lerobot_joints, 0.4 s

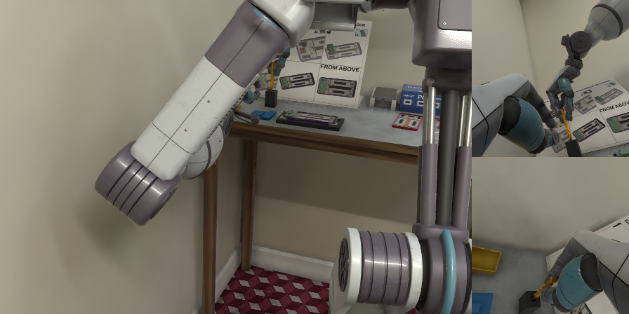R joints 122 1 -113 78 -100 32 -143, 754 320 941, 0 8 -100, 61 79 6, 0, tips 23 44 153, 25 68 155, 9 56 78. L joints 0 34 8 117 24 13 24, 610 361 906, 88 -31 -36, -41 -10 -91, 0, tips 22 -45 154, 25 -71 155, 9 -55 93. Torso joints 460. Base. Camera -817 214 1254, 92 13 -37, 15 -99 3
{"right_j1.pos": 121.9, "right_j2.pos": 1.0, "right_j3.pos": -113.5, "right_j4.pos": 77.7, "right_j5.pos": -100.0, "right_j6.pos": 31.6, "right_j7.pos": -143.4, "right_grip.pos": 0, "right_thumb_x.pos": 22.6, "right_thumb_y.pos": 44.3, "right_thumb_z.pos": 153.3, "right_index_x.pos": 24.6, "right_index_y.pos": 67.5, "right_index_z.pos": 154.8, "right_middle_x.pos": 8.8, "right_middle_y.pos": 56.4, "right_middle_z.pos": 78.1, "left_j1.pos": 0.2, "left_j2.pos": 34.2, "left_j3.pos": 8.1, "left_j4.pos": 116.9, "left_j5.pos": 23.9, "left_j6.pos": 13.5, "left_j7.pos": 23.9, "left_grip.pos": 0, "left_thumb_x.pos": 22.0, "left_thumb_y.pos": -45.3, "left_thumb_z.pos": 153.7, "left_index_x.pos": 24.6, "left_index_y.pos": -70.9, "left_index_z.pos": 155.0, "left_middle_x.pos": 8.6, "left_middle_y.pos": -54.5, "left_middle_z.pos": 92.6, "t1.pos": 460.4, "forward.pos": 0.0, "left.pos": 0.0, "turn_left.pos": 0.0}

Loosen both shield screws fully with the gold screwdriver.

{"right_j1.pos": 121.7, "right_j2.pos": 1.0, "right_j3.pos": -113.6, "right_j4.pos": 77.6, "right_j5.pos": -100.4, "right_j6.pos": 31.4, "right_j7.pos": -143.1, "right_grip.pos": 0, "right_thumb_x.pos": 22.6, "right_thumb_y.pos": 52.3, "right_thumb_z.pos": 150.3, "right_index_x.pos": 25.8, "right_index_y.pos": 59.5, "right_index_z.pos": 152.1, "right_middle_x.pos": 8.8, "right_middle_y.pos": 55.9, "right_middle_z.pos": 78.4, "left_j1.pos": 0.2, "left_j2.pos": 34.2, "left_j3.pos": 8.1, "left_j4.pos": 116.9, "left_j5.pos": 23.9, "left_j6.pos": 13.5, "left_j7.pos": 23.9, "left_grip.pos": 0, "left_thumb_x.pos": 21.8, "left_thumb_y.pos": -45.4, "left_thumb_z.pos": 153.7, "left_index_x.pos": 24.4, "left_index_y.pos": -70.8, "left_index_z.pos": 155.6, "left_middle_x.pos": 8.6, "left_middle_y.pos": -55.1, "left_middle_z.pos": 92.7, "t1.pos": 460.4, "forward.pos": 0.0, "left.pos": 0.1, "turn_left.pos": 0.0}
